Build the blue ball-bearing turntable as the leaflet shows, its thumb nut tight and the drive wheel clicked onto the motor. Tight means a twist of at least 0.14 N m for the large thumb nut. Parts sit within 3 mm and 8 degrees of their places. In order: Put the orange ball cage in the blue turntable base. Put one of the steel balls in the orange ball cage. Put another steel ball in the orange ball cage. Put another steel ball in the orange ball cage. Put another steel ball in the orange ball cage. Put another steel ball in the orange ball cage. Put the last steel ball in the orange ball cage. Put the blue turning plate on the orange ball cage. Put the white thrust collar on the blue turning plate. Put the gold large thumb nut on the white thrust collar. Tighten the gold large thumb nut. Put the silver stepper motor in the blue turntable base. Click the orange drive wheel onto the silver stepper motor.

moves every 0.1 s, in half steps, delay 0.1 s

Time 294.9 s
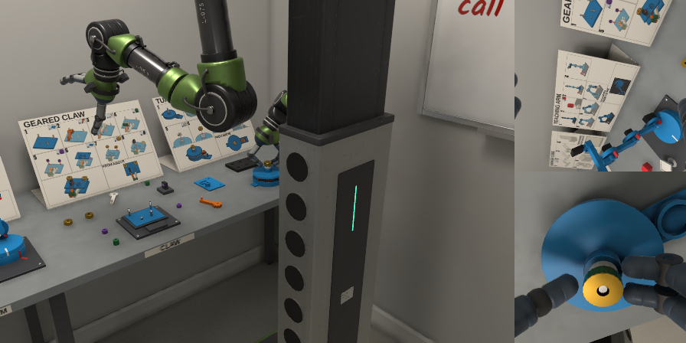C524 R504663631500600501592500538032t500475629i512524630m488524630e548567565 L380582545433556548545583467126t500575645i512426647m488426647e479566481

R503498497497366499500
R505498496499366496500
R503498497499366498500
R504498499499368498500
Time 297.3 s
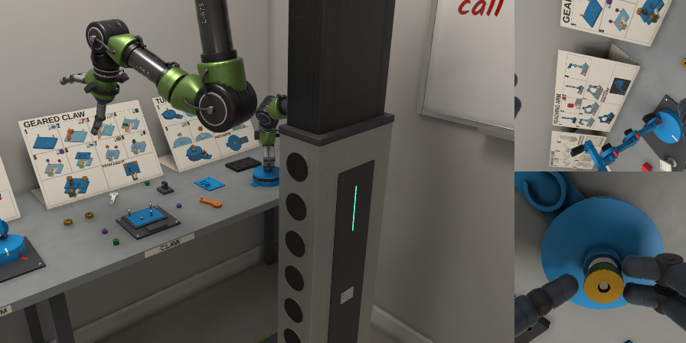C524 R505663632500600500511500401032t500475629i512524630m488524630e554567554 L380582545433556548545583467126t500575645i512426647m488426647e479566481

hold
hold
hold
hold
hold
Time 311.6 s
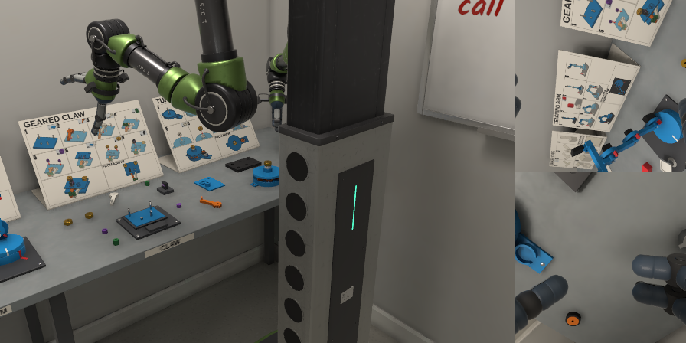C524 R516643676500600500509500600047t500467629i512531630m488531630e535546619 L380582545433556548545583467126t500575645i512426647m488426647e479566481

R507488530501552502500
R508486527501550502500
R508482527501550502500
R508480527500550500500
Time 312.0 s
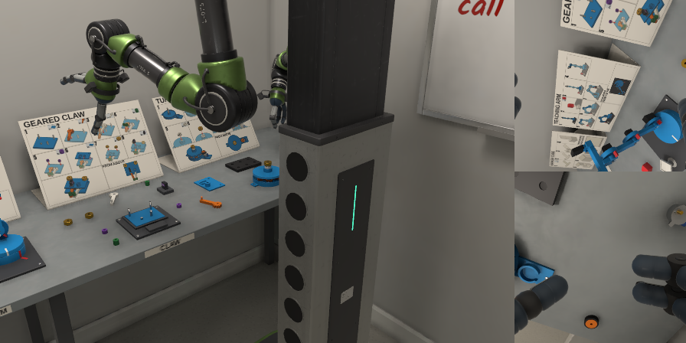C524 R517641681500600500538500593047t500467629i512531630m488531630e537542624 L380582545432556548545583467126t500575645i512426647m488426647e479566481

R507478525500550500500
R507478523502550499500
R506478521502550499500
R505476524503550501500
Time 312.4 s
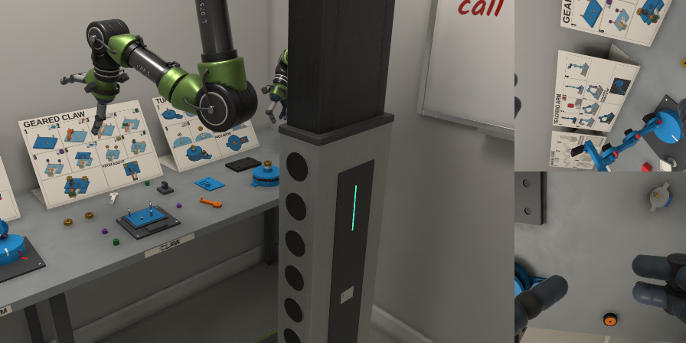C524 R518638686500600500563500578047t500467629i512531630m488531630e540543624 L380582545432556548545583467126t500575645i512426647m488426647e479566481

R507476525501550502500
R507476525501550502500
R507478525500550500500
R507480523500550500500
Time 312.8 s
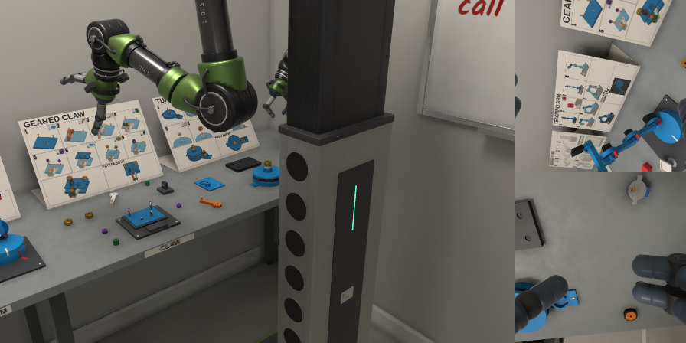C524 R519634691500600500583500556047t500467629i512531630m488531630e543545621 L380582545432556548545583467126t500575645i512426647m488426647e479566481

R508478522500550500500
R508478522500550500500
R507476523503550501500
R507478523502550499500
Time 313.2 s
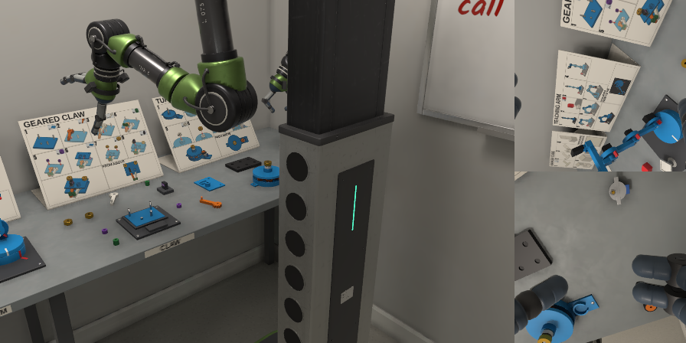C524 R520631695500600500596500529047t500467629i512531630m488531630e544547619 L380582545432556548545583467126t500575645i512426647m488426647e479566481

R505480524502550499500
R505478526500550500500
R505478526501550502500
R507476525501550502500
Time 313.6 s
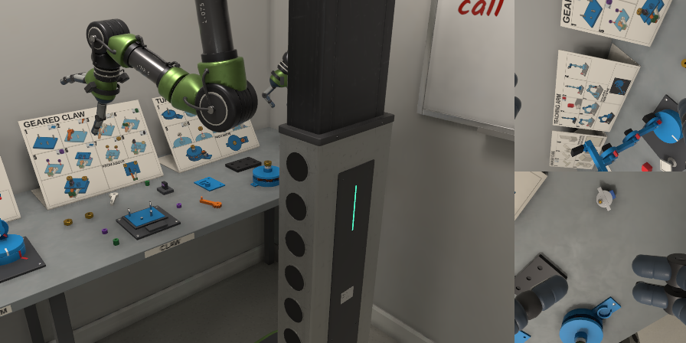C524 R521628700500600500600500500047t500467629i512531630m488531630e545549617 L380582545432556548545583467126t500575645i512426647m488426647e479566481

R507478525502550499500
R507478523502550499500
R505480524502550499500
R505480524502550499500
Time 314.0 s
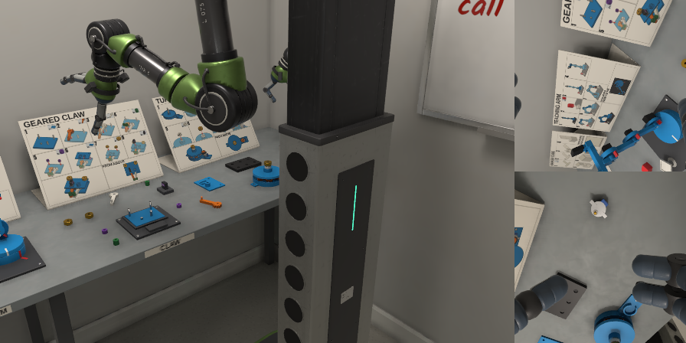C524 R522624704500600500596500471047t500467629i512531630m488531630e545550615 L380582545432556548545583467126t500575645i512426647m488426647e479566481

R506482521500546500500
R507480519500540500500
R505482513500532500500
R504484511502524499500
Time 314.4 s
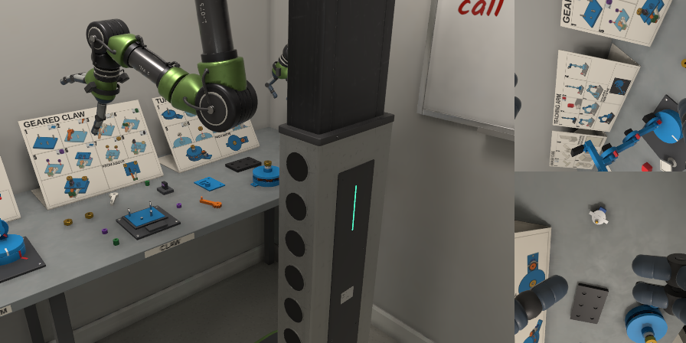C524 R523621709500600500584500446047t500467629i512531630m488531630e545551614 L380582545432556548545583467126t500575645i512426647m488426647e479566481

hold
hold
hold
hold
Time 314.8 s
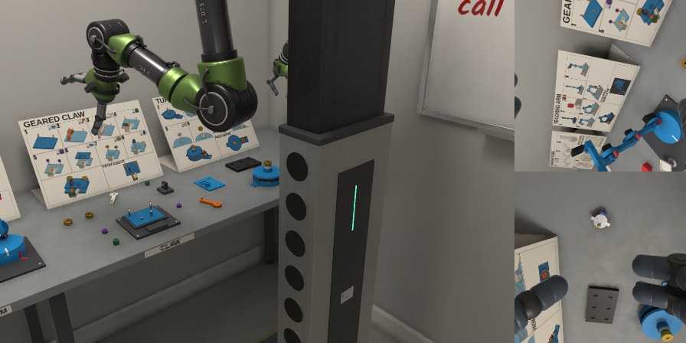C524 R523620710500600500578500437047t500467629i512531630m488531630e545551614 L380582545432556548545583467126t500575645i512426647m488426647e479566481

R501502497 L501502497
R501510497e501510502 L501512497e498512501
R501524497e501526502 L501526497e498526501
R499538498e500542500 L499540496e496544501
R499552498e499550503 L499552498e498552501
